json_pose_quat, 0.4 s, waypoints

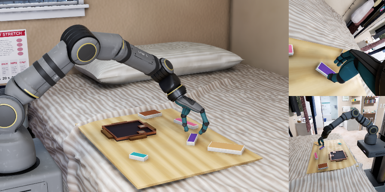R 623 -32 50, 0 0 -100, 68 -73 0, 36, tips 13 15 104, 18 64 106, 3 64 105. Base. Camera -90 -1203 546, 40 87 -27, 91 -42 -2
{"arm": {"position": [0.623, -0.032, 0.050], "rotation": [0.001, 0.931, 0.365, -0.002], "gripper": 0.036, "thumb": [0.013, 0.015, 0.104], "index": [0.018, 0.064, 0.106], "middle": [0.003, 0.064, 0.105]}, "base": [0.000, 0.000, 0.000]}

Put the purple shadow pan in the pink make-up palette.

{"arm": {"position": [0.623, -0.032, 0.047], "rotation": [0.002, 0.907, 0.421, -0.001], "gripper": 0.038, "thumb": [0.013, 0.014, 0.104], "index": [0.018, 0.065, 0.105], "middle": [0.003, 0.065, 0.105]}}
